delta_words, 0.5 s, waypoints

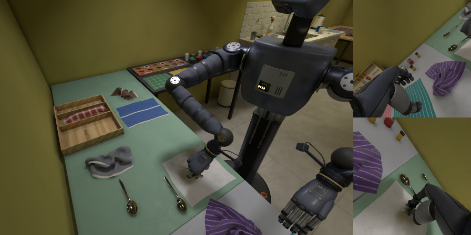R 95 664 444, -12 97 19, -78 3 -63, 0, tips 16 38 123, 24 47 125, 6 55 123, -11 43 56, -22 42 50. L 352 544 231, -12 99 -12, 84 16 52, 60, tips 15 -10 124, 21 -84 126, 4 -84 125, -12 -84 121, -27 -87 109. Base. Camera 732, 1 61 79, 100 -2 0

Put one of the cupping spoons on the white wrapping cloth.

R right 45 down 5 away 20 tipaway 9 cw 10 tipright 8t510527487i491478488m500495497r500499500l501499501 L right 0 cw 1 open 1t500500500i500500500m500500500r500500500l500500500 B500500500
